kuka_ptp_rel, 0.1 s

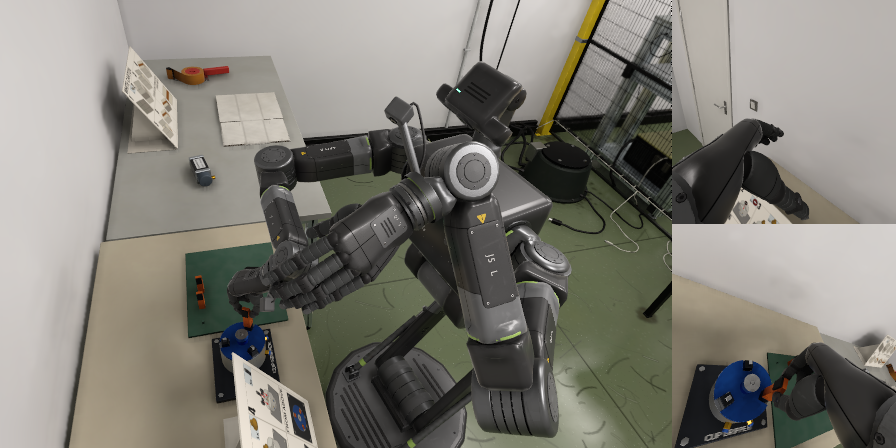R joints 84 20 -89 99 48 -109 117, 498 -82 969, 3 -1 -100, 73 -68 3, 4, tips 15 32 124, 16 58 125, 7 45 63, -10 43 56, -22 42 51. L joints 103 37 -40 105 50 -107 97, 498 189 1419, 60 -48 -64, -73 -66 -20, 96, tips 15 12 123, 21 -106 124, 4 -106 125, -13 -107 122, -28 -104 102. Torso joints 324. Base. Camera 653 534 1818, -38 -63 -67, -89 46 7

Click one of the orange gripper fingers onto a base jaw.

R: GRIP(0.0)
